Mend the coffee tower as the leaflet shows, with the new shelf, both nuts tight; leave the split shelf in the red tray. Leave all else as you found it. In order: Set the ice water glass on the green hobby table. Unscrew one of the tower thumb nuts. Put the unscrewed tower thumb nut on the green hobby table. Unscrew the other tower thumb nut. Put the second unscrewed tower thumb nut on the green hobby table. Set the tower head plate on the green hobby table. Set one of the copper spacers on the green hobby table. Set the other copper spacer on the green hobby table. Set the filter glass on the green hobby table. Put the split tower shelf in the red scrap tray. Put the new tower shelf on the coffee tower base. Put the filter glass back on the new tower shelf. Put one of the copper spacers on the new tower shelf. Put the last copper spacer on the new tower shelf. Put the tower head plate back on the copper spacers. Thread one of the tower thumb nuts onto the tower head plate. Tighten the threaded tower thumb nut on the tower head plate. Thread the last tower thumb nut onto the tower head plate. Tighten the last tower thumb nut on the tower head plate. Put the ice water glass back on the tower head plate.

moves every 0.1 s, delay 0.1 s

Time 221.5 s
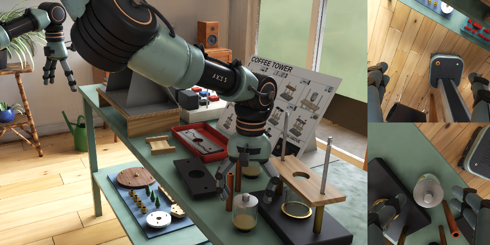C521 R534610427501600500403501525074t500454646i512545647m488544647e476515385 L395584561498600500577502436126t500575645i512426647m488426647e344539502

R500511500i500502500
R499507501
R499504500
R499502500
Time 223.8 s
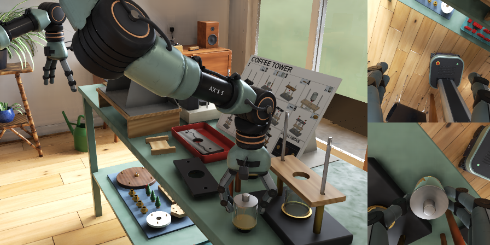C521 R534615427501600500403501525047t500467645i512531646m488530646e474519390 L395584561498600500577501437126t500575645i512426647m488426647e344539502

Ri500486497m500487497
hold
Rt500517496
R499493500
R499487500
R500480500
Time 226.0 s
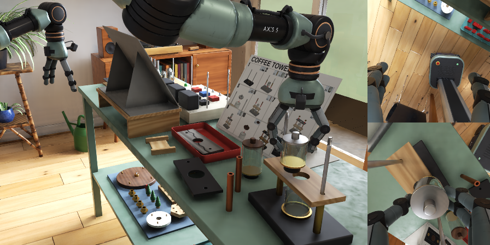C521 R561582434501600501403501525045t500469645i512531646m488530646e492508397 L395584561498600500577502436126t500575645i512426647m488426647e344539502

R506502502
R501503501
R500502500
R500501499
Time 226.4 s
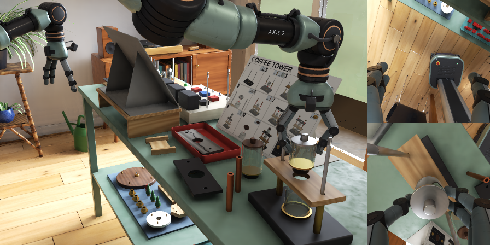C521 R565584436501600500403501525045t500469645i512531646m488530646e494509403 L395584561498600500577502436126t500575645i512426647m488426647e344539502

hold
hold
hold
hold
R497499499
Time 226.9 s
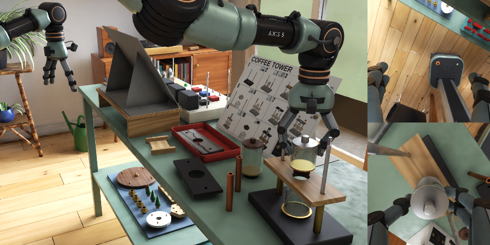C521 R565584435501600500403501525045t500469645i512531646m488530646e494509404 L395584561498600500577502437126t500575645i512426647m488426647e344539502

R498501498
R498503498
R498503499
R498504500
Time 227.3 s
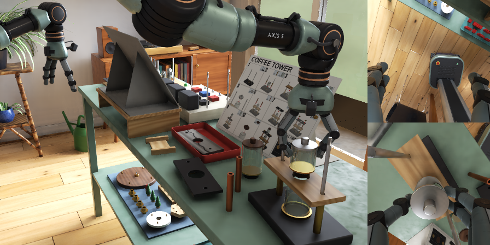C521 R565585435501600500403501525045t500469645i512531646m488530646e494509404 L395584561498600500577502437126t500575645i512426647m488426647e344539502

R499504500
R498504500
R498503500
R498504500
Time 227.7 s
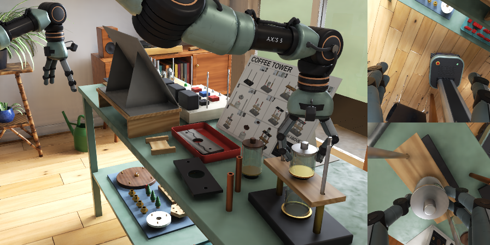C521 R565588435501600500403501525045t500469645i512531646m488530646e494510406 L395584561498600500577502437126t500575645i512426647m488426647e344539502

R499503500
R499501500
hold
R498499500
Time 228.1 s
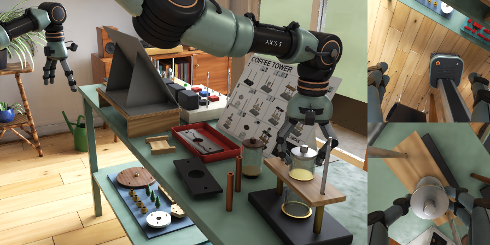C521 R565590435501600500403501525045t500469645i512531646m488530646e494511407 L395584561498600500577502437126t500575645i512426647m488426647e344539502

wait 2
Rt500508499i500493499m500493499
Rt500501500i500499500m500499500
Rt500499500i500502500m500502500
Rt500499500
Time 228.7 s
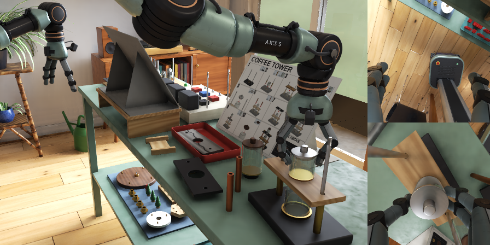C521 R565590435501600500403501525048t500467646i512532647m488531647e494511407 L395584561498600500577501437126t500575645i512426647m488426647e344539502

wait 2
Rt500491500i500508500m500508500
R498499500t500485499i500512500m500513500
Ri500510500
Rt500494500
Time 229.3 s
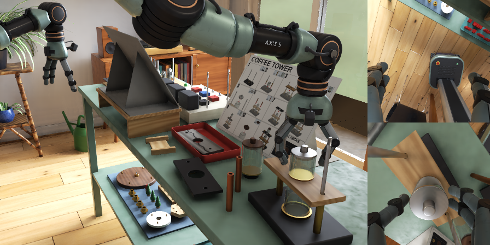C521 R565590435501600500403501525068t500456645i512542647m488541647e494511407 L395584561498600500577501437126t500575645i512426647m488426647e344539502

hold
Rt500501500
R499496500t500499500i500502500m500502500
R499493500t500499500
R499487500
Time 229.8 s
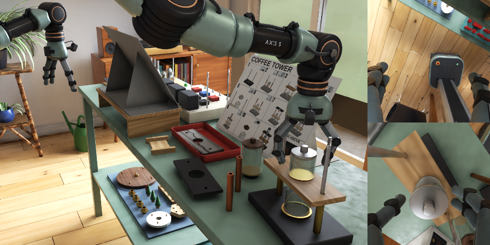C521 R565590435501600500403501525076t500453645i512545647m488545646e494511407 L395584561498600500577501437126t500575645i512426647m488426647e344539502

R499481500
R499475500
R498472499
R498477499
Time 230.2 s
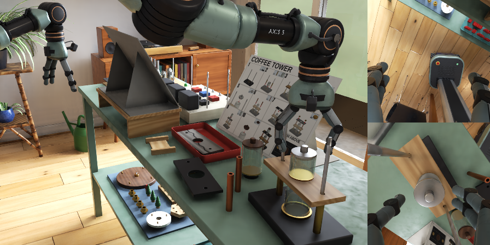C521 R565582435502600500403502525077t500452645i512546647m488546646e494509403 L395584561498600500577501437126t500575645i512426647m488426647e344539502

hold
R498496500
hold
hold
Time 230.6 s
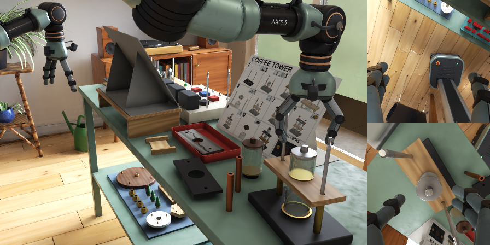C521 R565577435502600500403501525077t500452645i512546647m488546646e495507400 L395584561498600500577501437126t500575645i512426647m488426647e344539502

hold
R492497501t500501500i500499500m500499500
R485495504t500504500i500496500m500496500
R474494508500498500500t500503500i500498500m500498500
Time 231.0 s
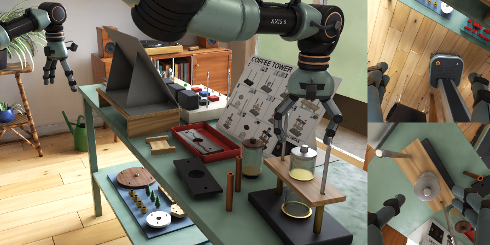C521 R563577435501600500403501525076t500453645i512546647m488546646e494507399 L395584561498600500577502436126t500575645i512426647m488426647e344539502

R464496512500497500500t500508500i500494500m500494500
R458500513500495500500t500505500i500495500m500495500
R456505513501494500500t500505500i500495500m500495500
R460513510t500504500i500495500m500495500
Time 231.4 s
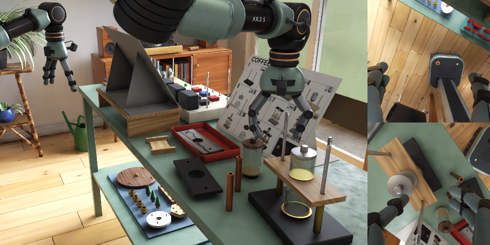C521 R549577440502600500402502519064t500459645i512540647m488540646e490506389 L395584561498600500577501437126t500575645i512426647m488426647e344539502

R464521509500498501500i500497500m500497500
R468528508t500509499i500493500m500493500
R472531507t500501500i500499500m500499500
R477532506t500505500i500496500m500496500
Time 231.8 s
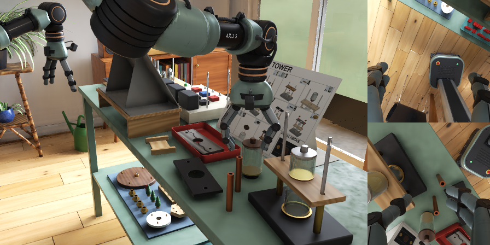C521 R534587443501600500401501516052t500466645i512535647m488535647e483510386 L395584561498600500577502437126t500575645i512426647m488426647e344539502

R482530505t500500501i500499500m500499500
R487529503t500506499i500495499m500495499
R492529501t500499500i500499500m500499500
R497525499
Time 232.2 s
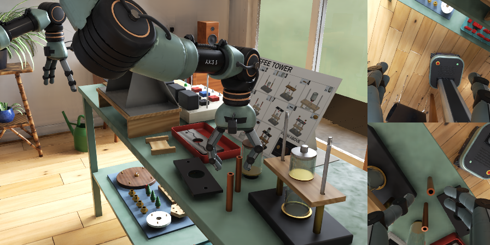C521 R528600445501600500401501516047t500469645i512532646m488532646e475519390 L395584561498600500577501436126t500575645i512426647m488426647e344539502

R499520499
R500516500i500501500
R499515500
R498512500
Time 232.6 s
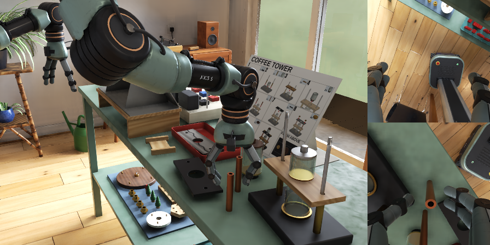C521 R528609445501600500401501516050t500466645i512533647m488533647e472524395 L395584561498600500577501437126t500575645i512426647m488426647e344539502

R498508500
R498505499
R498503499
R499502499
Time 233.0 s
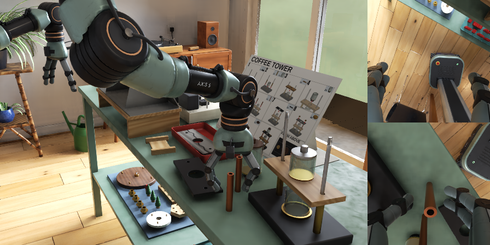C521 R527613445501600500401501516050t500466645i512533647m488533647e471525398 L395584561498600500577501437126t500575645i512426647m488426647e344539502

R499500500
hold
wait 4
R500499499
hold
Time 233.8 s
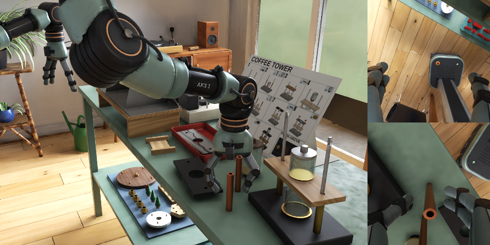C521 R527613445501600500401501516050t500466645i512533647m488533647e471526398 L395584561498600500577501437126t500575645i512426647m488426647e344539502

R500499500
hold
hold
R498499500t500505500i500495500m500495500
hold
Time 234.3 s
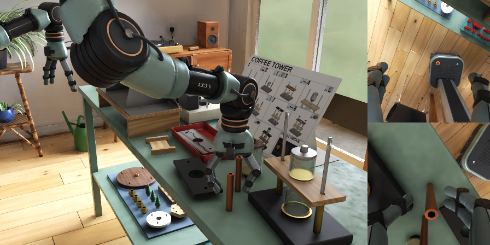C521 R528613445501600500401501516050t500466645i512533647m488533647e471525398 L395584561498600500577501437126t500575645i512426647m488426647e344539502

Rt500505500i500495500m500495500
Rt500505500i500495500m500495500
Rt500505500i500495500m500495500
Rt500505500i500495500m500495500
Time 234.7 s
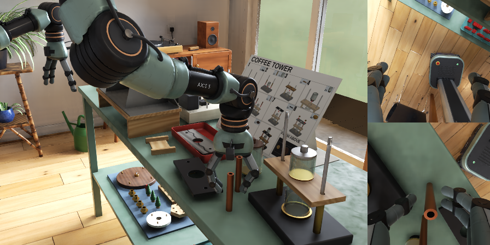C521 R528613445501600500401501516039t500472645i512528647m488527647e471526398 L395584561498600500577501437126t500575645i512426647m488426647e344539502

Rt500505500i500495500m500495500
Rt500505500i500495500m500495500
Rt500505500i500495500m500495500
Rt500505500i500495500m500495500
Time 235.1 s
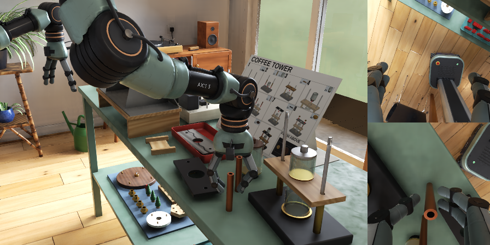C521 R528613445501600500401501516026t500478645i512522647m488521647e471526398 L395584561498600500577501437126t500575645i512426647m488426647e344539502

Rt500505500i500495500m500495500
Rt500505500i500495500m500495500
Rt500505500i500495500m500495500
Rt500505500i500495500m500495500
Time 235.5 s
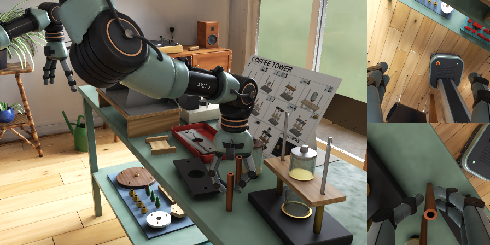C521 R528613445501600500401501516015t500484645i512516647m488516647e471526398 L395584561498600500577501437126t500575645i512426647m488426647e344539502

Rt500505500i500495500m500495500
Rt500500499i500495500m500495500
Rt500502499i500499499m500498499
Rt500508497i500496498m500495498
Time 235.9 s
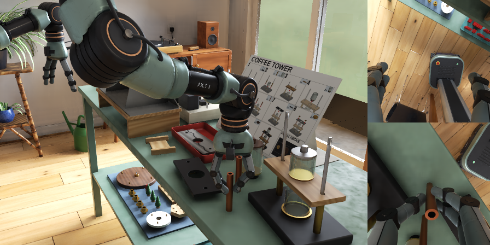C521 R528613445501600500401501516007t500487646i512511647m488512647e471526398 L395584561498600500577501437126t500575645i512426647m488426647e344539502

Rt500513495i500494497m500492496
Rt500514494i500492497m500490496
Ri500491497
Rm500489496
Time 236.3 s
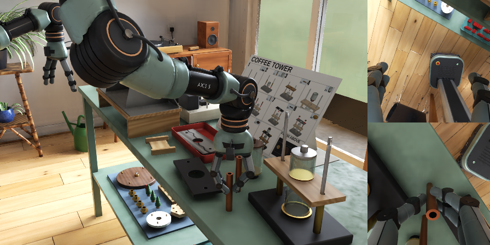C521 R528614445501600500401501516004t500490645i512510646m488511647e471526398 L395584561498600500577501437126t500575645i512426647m488426647e344539502

Rm500489495
Ri500493497
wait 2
R499497499
R499493499
R500487499
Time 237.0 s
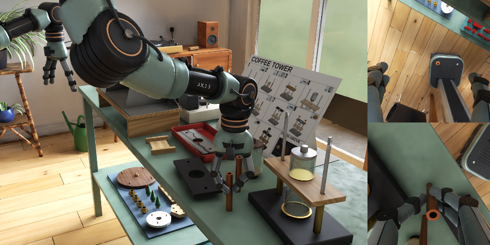C521 R528613445501600500401501516004t500490645i512509646m488511647e471525398 L395584561498600500577501437126t500575645i512426647m488426647e344539502

R500480500
R501470502
R502463503
R504459502
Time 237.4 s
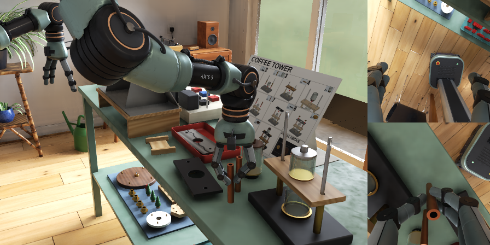C521 R528606445501600500401501516004t500490645i512509646m488511647e472523394 L395584561498600500577501437126t500575645i512426647m488426647e344539502

R506458501
R512457498
R517456495
R520455495
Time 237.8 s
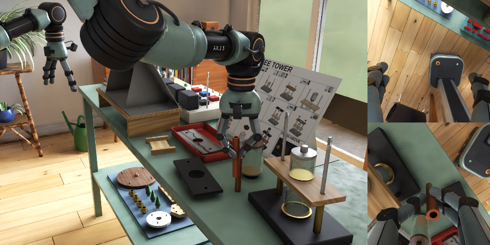C521 R532588445502600500401502516004t500490645i512509646m488511647e479514387 L395584561498600500577501437126t500575645i512426647m488426647e344539502

R521456496
R523457495
R524460492
R526465485
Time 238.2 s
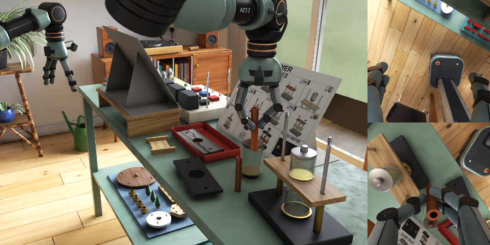C521 R541571444501600500401501516004t500490645i512509646m488511647e489501384 L395584561498600500577502437126t500575645i512426647m488426647e344539502

R528470478
R528473475
R527473475
R525477476
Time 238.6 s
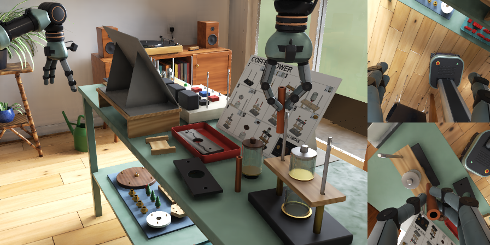C521 R553558436501600500401501516004t500490645i512509646m488511647e496489382 L395584561498600500577501437126t500575645i512426647m488426647e344539502

R523482476
R519489475
R516495475
R514497477
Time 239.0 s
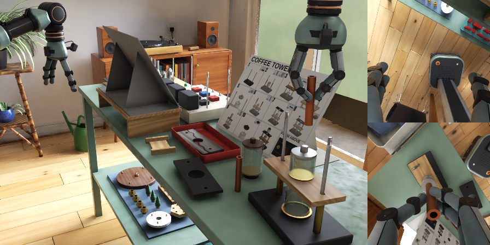C521 R564551426501600501401501516004t500490645i512509646m488511647e499483382 L395584561498600500577501437126t500575645i512426647m488426647e344539502

R511497481
R507499486
R503501492
R501501496
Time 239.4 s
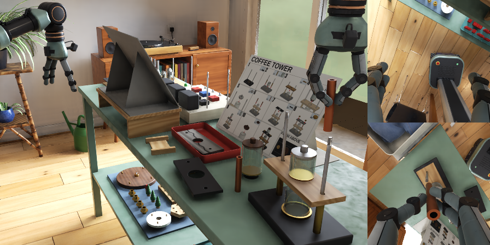C521 R570551418501600501401501516004t500490645i512509646m488511647e499483383 L395584561498600500577502437126t500575645i512426647m488426647e344539502

R499500497
hold
hold
R498498499
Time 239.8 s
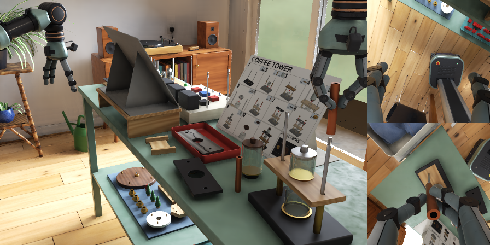C521 R571551416501600500401501516004t500490645i512509646m488511647e499483383 L395584561498600500577501437126t500575645i512426647m488426647e344539502

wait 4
R497498500
Rt500511495m500488495
hold
hold
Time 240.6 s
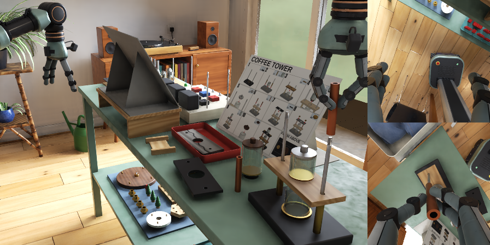C521 R570551416501600500401501516004t500490645i512509646m488511647e499483383 L395584561498600500577502437126t500575645i512426647m488426647e344539502

hold
R499498500501500500500
R499499499501500501500
R499499499501500502500
R499500499500500502500
R499500499500500502500
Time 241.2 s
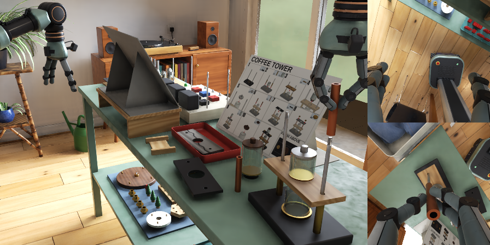C521 R571552416500600501401499516004t500490645i512509646m488511647e499485384 L395584561498600500577501437126t500575645i512426647m488426647e344539502

hold
R499499499500500501500
hold
R498498500
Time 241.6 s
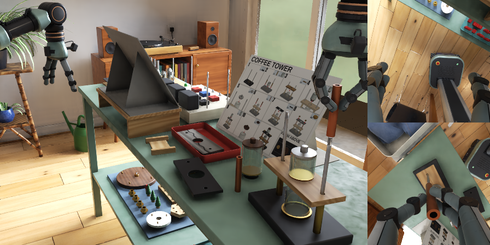C521 R571552416497600501401497516004t500490645i512509646m488511647e500487387 L395584561498600500577501437126t500575645i512426647m488426647e344539502

hold
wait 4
R498499500
R498500500
R498501500
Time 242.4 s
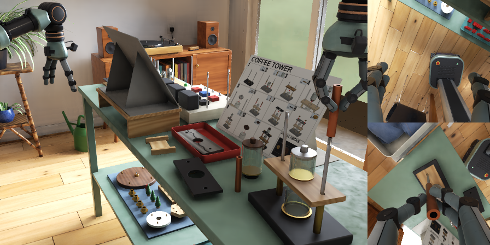C521 R571552416497600501401497516004t500490645i512509646m488511647e500487387 L395584561498600500577502437126t500575645i512426647m488426647e344539502

R498501500
R498501500
R498502500
R498501500
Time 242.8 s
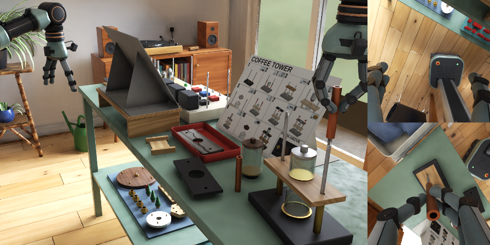C521 R571553416497600501401497516004t500490645i512509646m488511646e500488387 L395584561498600500577501437126t500575645i512426647m488426647e344539502

R498501500
R498501499
R498501499
hold
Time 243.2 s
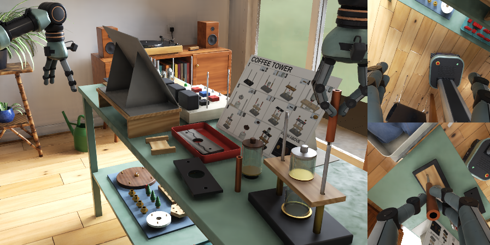C521 R571555416497600501401497516004t500490645i512509646m488511646e500489388 L395584561498600500577502437126t500575645i512426647m488426647e344539502

R497499500
hold
hold
hold
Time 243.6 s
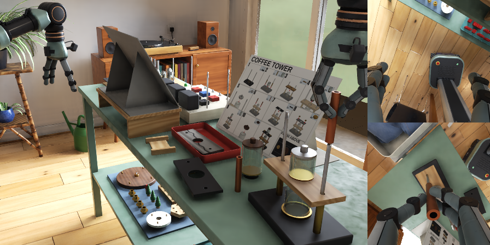C521 R571555416497600501401497516004t500490645i512509646m488511646e500489388 L395584561498600500577502437126t500575645i512426647m488426647e344539502

R499500500
R499502500
R498506500
R498509499
R498510499
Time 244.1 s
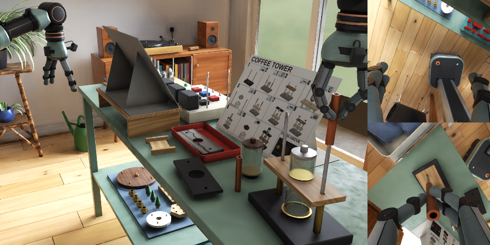C521 R571557416497600502401497516004t500490645i512509646m488511646e499490389 L395584561498600500577502437126t500575645i512426647m488426647e344539502

R497511500
R497513500i500494498m500487494
R498516500
R499517500
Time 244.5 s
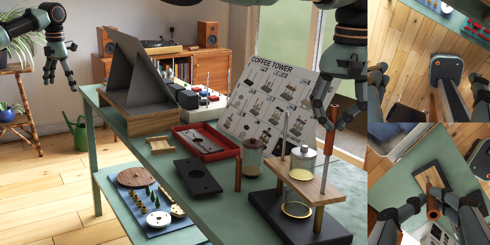C521 R571563416497600501401497516004t500490645i512509646m488511646e499493391 L395584561498600500577502437126t500575645i512426647m488426647e344539502

R499517499
R498518500
R498518502
R499518501
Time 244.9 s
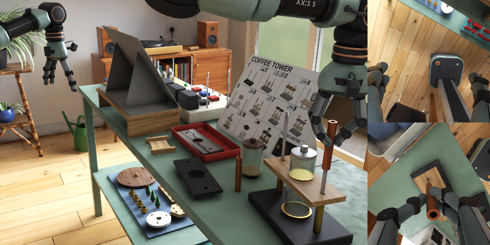C521 R571571416497600502401496516004t500490645i512509646m488511646e499498395 L395584561498600500577502436126t500575645i512426647m488426647e344539502

R499517499
R498517499
R498516499
R498511500
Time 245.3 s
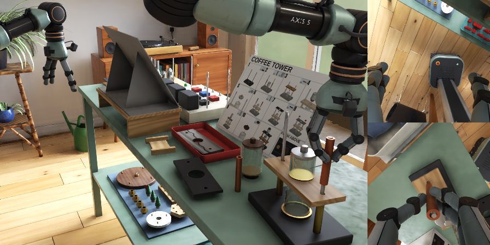C521 R571579416497600502401496516004t500490645i512509646m488511646e499501400 L395584561498600500577502436126t500575645i512426647m488426647e344539502

R498505501
R498502500
R498502500
R497502500
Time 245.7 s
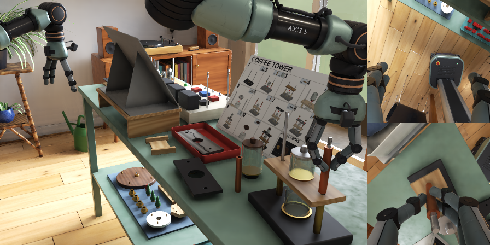C521 R571583416497600501401497516004t500490645i512509646m488511646e499502403 L395584561498600500577502437126t500575645i512426647m488426647e344539502

R497502500
hold
R498500500
hold
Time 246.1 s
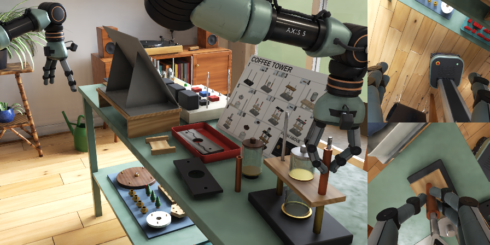C521 R571584416497600501401497516003t500490645i512509646m488511646e499503403 L395584561498600500577501437126t500575645i512426647m488426647e344539502

hold
Rt500508497i500496498m500491496
Rt500503499i500498499m500497499
Rt500499500i500501500m500501500
Rt500498500i500502500m500502500
Rt500497500i500503500m500503500
Rt500496500i500505500m500504500
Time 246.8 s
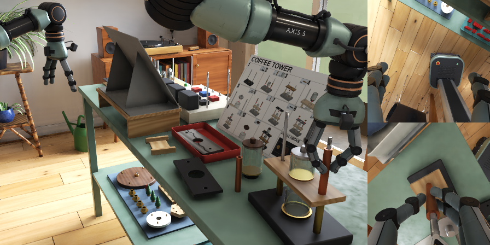C521 R571584416497600501401497516008t500487645i512511646m488513646e499503404 L395584561498600500577501436126t500575645i512426647m488426647e344539502

R498499500t500494500i500507500m500506500
Rm500504500
Rm500502500
Rt500499500
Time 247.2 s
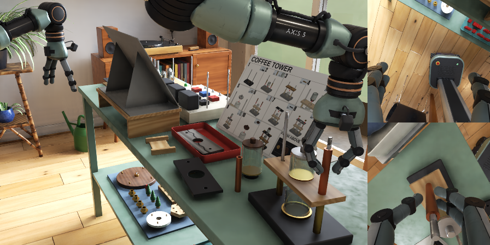C521 R571585416497600501401497516019t500481645i512517646m488518646e499503404 L395584561498600500577501437126t500575645i512426647m488426647e344539502

Rt500495500i500505500m500504500
Rt500487500i500512500m500512500
hold
Rt500492500
Rm500504500
